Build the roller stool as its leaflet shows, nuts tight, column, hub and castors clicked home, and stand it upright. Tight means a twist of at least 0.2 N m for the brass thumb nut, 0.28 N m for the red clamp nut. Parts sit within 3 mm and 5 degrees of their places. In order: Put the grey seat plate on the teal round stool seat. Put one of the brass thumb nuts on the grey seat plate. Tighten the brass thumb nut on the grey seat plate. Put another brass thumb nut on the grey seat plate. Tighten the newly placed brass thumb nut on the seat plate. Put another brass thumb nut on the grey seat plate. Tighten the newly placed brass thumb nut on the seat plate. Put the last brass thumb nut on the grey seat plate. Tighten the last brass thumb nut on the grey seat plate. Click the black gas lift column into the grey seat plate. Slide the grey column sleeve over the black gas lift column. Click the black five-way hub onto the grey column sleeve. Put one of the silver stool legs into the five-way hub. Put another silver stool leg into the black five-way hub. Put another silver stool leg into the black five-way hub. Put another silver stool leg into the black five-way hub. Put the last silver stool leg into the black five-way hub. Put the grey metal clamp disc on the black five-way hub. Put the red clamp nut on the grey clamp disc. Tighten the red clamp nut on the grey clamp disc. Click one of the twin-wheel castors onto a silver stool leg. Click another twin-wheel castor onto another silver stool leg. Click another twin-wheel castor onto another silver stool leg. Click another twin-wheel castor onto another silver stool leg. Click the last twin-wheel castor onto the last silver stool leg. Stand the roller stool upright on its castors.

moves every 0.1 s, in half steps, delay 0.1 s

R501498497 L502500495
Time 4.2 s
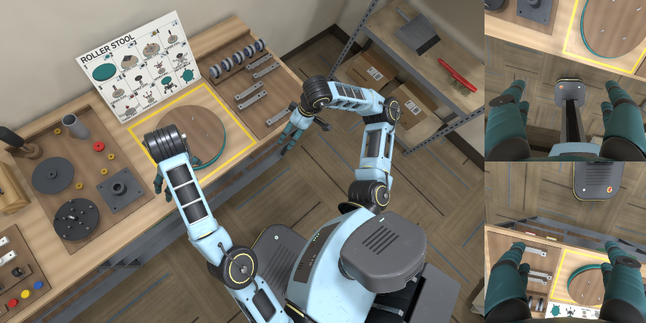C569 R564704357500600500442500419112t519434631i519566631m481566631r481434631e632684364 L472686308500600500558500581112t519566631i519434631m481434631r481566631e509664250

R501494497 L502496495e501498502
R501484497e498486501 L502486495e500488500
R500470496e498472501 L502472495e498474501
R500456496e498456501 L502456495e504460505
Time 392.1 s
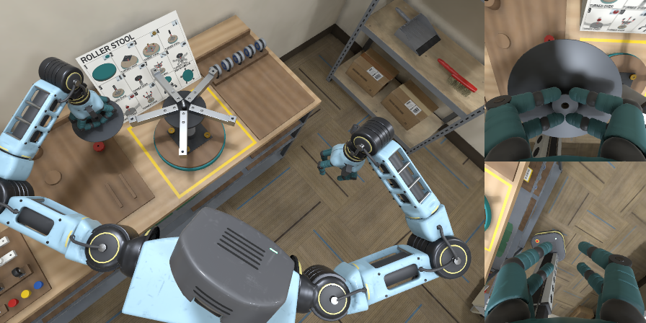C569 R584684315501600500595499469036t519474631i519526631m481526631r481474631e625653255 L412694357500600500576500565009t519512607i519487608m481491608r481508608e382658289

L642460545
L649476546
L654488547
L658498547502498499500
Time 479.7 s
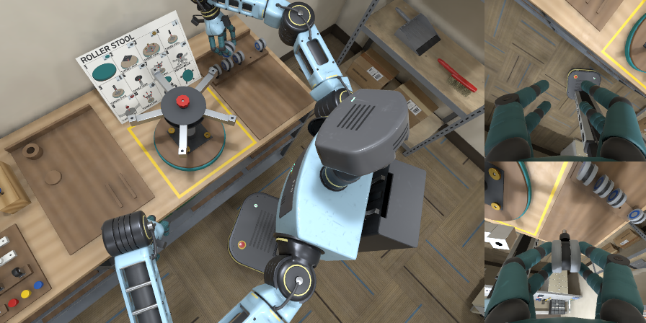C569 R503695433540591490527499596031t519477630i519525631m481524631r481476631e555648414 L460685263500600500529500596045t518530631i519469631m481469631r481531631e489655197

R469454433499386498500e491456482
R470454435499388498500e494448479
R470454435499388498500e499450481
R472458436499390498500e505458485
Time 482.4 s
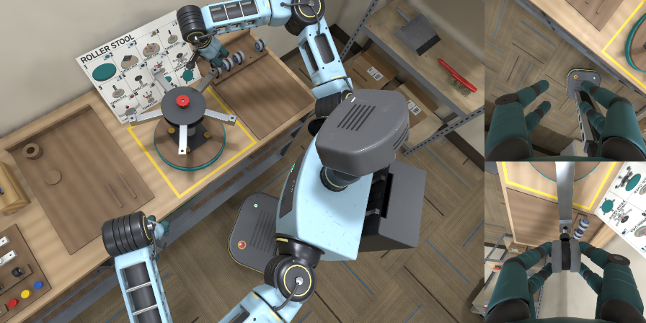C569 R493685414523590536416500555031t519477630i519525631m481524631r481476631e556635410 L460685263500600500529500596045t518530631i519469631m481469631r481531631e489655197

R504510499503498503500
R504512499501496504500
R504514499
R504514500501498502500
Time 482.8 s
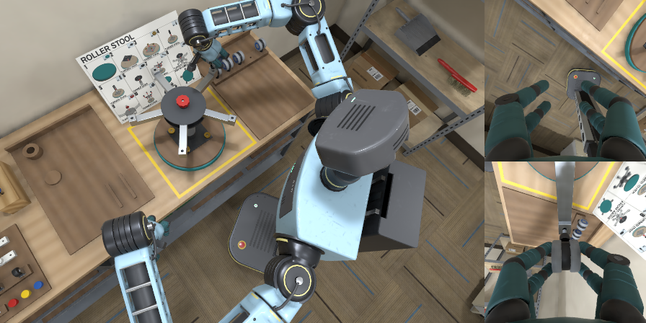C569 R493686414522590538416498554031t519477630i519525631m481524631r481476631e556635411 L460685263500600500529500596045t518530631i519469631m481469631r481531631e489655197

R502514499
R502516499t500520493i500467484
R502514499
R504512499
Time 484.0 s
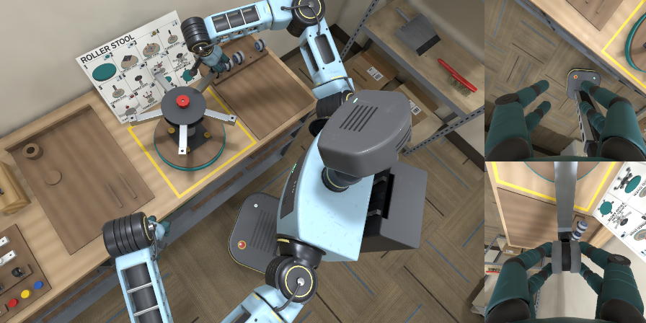C569 R494691414520590539415496553031t518477630i519525631m481524631r481477631e556637412 L460685263500600500529500596045t518530631i519469631m481469631r481531631e489655198

hold
hold
hold
hold
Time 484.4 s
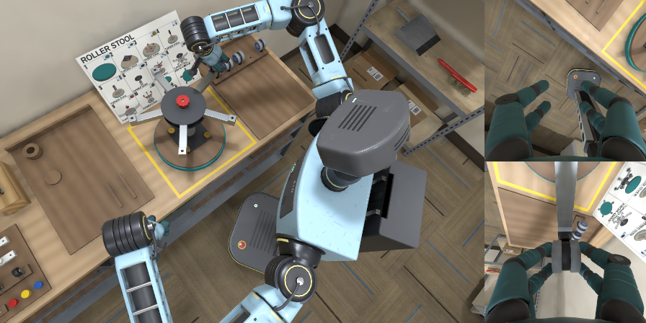C569 R493691414521590539415497553031t518477630i519525631m481524631r481477631e556637412 L460685263500600500529500596045t518530631i519469631m481469631r481531631e489655198

R502498499
R502494499
hold
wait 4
R502498499
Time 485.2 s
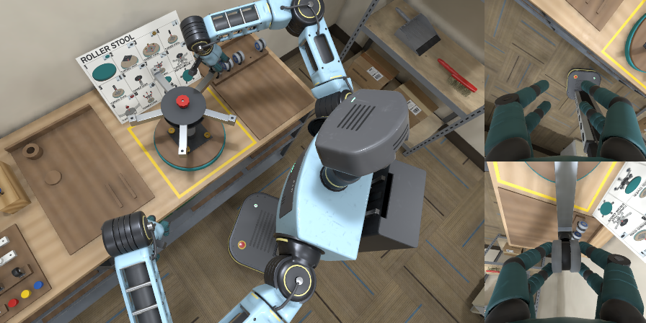C569 R493691414521590539415497553033t518476631i519526631m481525631r481476631e557637412 L460685263500600500529500596045t518530631i519469631m481469631r481531631e489655197

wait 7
Rt500516495i500477492m500476491r500524491
Rt500505499i500493498m500493498r500507498
R502496499t500499500i500501500m500501500r500499500
Rt500497500i500503500m500503500r500497500
Rt500495500i500505500m500505500r500495500
Rt500494500i500506500m500506500r500494500
Rt500495500i500503500m500504500
hold
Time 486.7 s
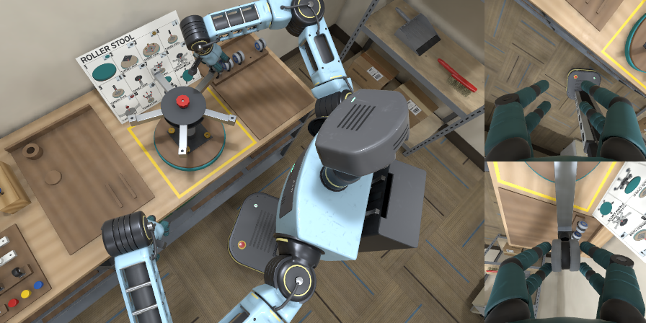C569 R493690414521590539415497553044t518470631i519531631m481530631r481470631e556637412 L460685263500600500529500596045t518530631i519469631m481469631r481531631e489655197

Rr500499500
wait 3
R503486501
R503470501500502500500
R502448499500508500500
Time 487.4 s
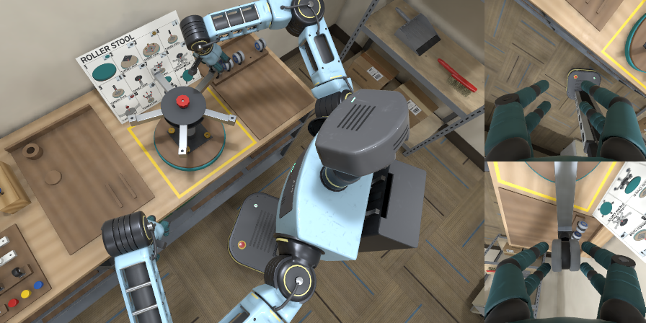C569 R493690414521590538415497553046t518469631i519531631m481531631r481469631e557637412 L460685263500600500529500596045t518530631i519469631m481469631r481531631e489655197

R503434497500520500500
R504436494500550500500e473464470
R506448489500578500500e465468466
R513466478500600500500e465480471
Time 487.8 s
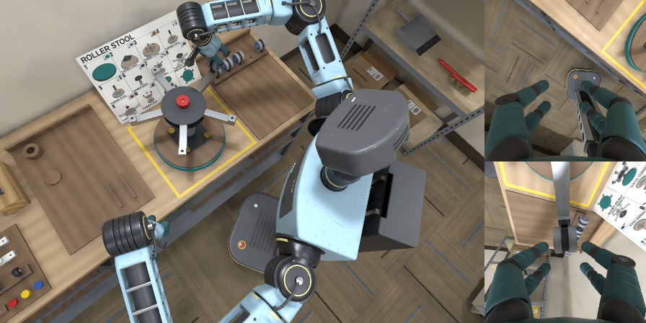C569 R494681414525590535422497562046t518468631i519531631m481531631r481469631e555633409 L460685263500600500529500596045t518530631i519469631m481469631r481531631e489655197

R520482469500610500500e473492481
R526494462499616503500e487494490
R529498459499616503500e504494499
R531498458499618503500
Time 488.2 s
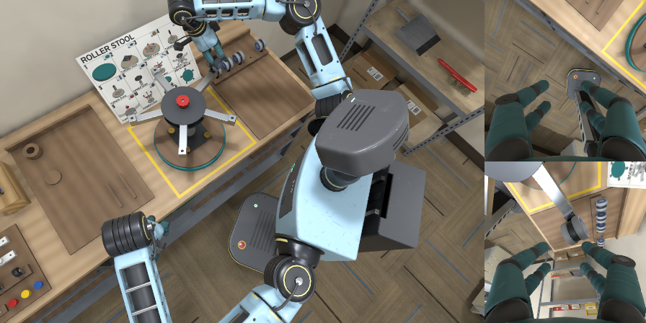C569 R497677408541591511480497598046t518468631i519531631m481531631r481469631e552630406 L460685263500600500529500596045t518530631i519469631m481469631r481531631e489655197

R531498458501618502500
R531498458500618500500
R531500458498618501500
R532502457499618503500
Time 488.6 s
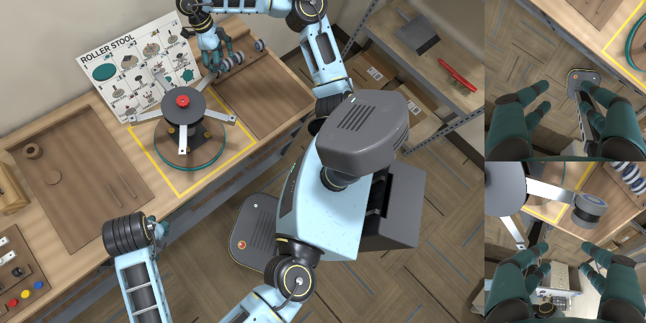C569 R501677401539591487539497592046t518468631i519531631m481531631r481469631e557630408 L460685263500600500529500596045t518530631i519469631m481469631r481531631e489655197

R532506457499618503500
R531512460501614502500
R527516464500606500500e585540531
R521516470498584501500e569548527
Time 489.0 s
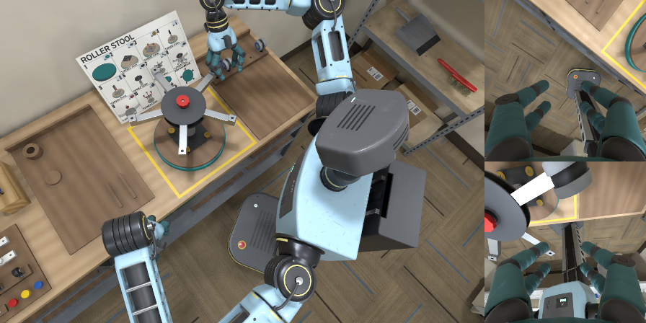C569 R506678393518592465592497540046t518468631i519531631m481531631r481469631e574635416 L460685263500600500529500596045t518530631i519469631m481469631r481531631e489655197

R513514480499560503500
R508508488498534501500
R504504494
R503500497500504500500
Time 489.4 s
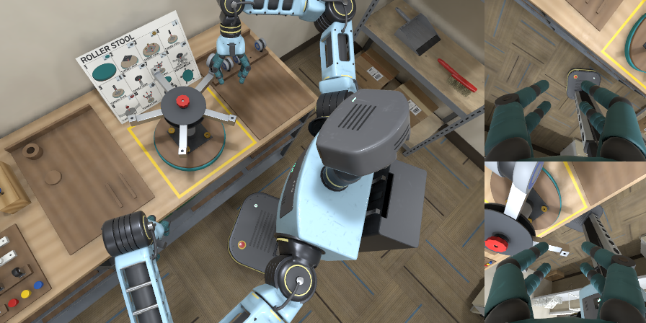C569 R508680390505592461600498508046t518468631i519531631m481531631r481469631e581640418 L460685263500600500529500596045t518530631i519469631m481469631r481531631e489655197

hold
hold
hold
R502500499 B498496500
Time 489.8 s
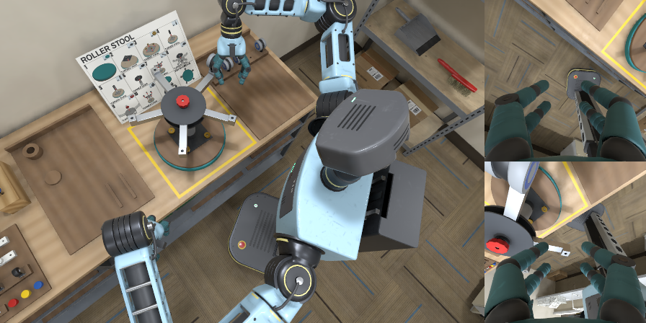C569 R508680390504592461600498506046t518468631i519531631m481531631r481469631e581640418 L460685263500600500529500596045t518530631i519469631m481469631r481531631e489655197

B491486499
B484472498
B478463497
B477461496
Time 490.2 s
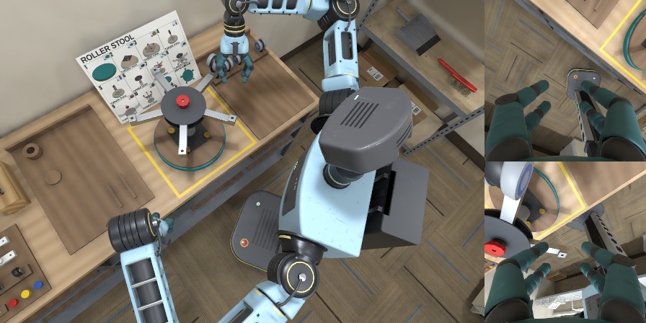C569 R514680395505592461600498506046t518468631i519531631m481531631r481469631e592641426 L466686269500600500530500596045t518530631i519469631m481469631r481531631e498655206

B481468497
B489480498
hold
hold
